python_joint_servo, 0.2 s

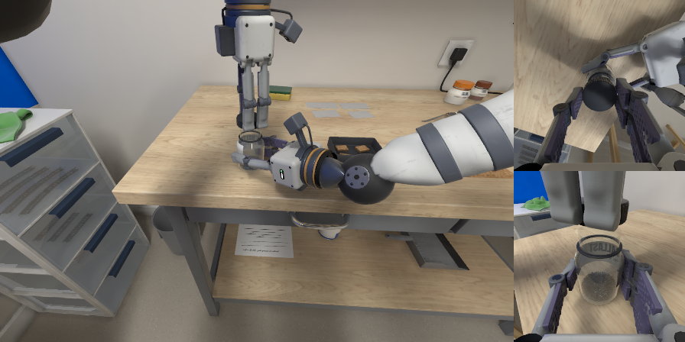R joints 140 23 41 118 -27 35 146, 496 40 935, 63 73 -26, 76 -65 0, 53. L joints 147 -7 41 41 -27 -94 146, 497 39 1019, 1 1 -100, -91 -42 -1, 45. Torso joints 406. Camera 129 5 1182, 77 4 -63, 6 -100 0
right.servo_j([2.444, 0.409, 0.708, 2.063, -0.477, 0.615, 2.551])
right.gripper.move(0.053)
left.servo_j([2.572, -0.123, 0.712, 0.724, -0.463, -1.633, 2.551])
left.gripper.move(0.045)
torso.move(0.406)

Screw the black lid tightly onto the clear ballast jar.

right.gripper.move(0.043)
left.servo_j([2.571, -0.115, 0.715, 0.734, -0.457, -1.629, 2.552])
left.gripper.move(0.036)
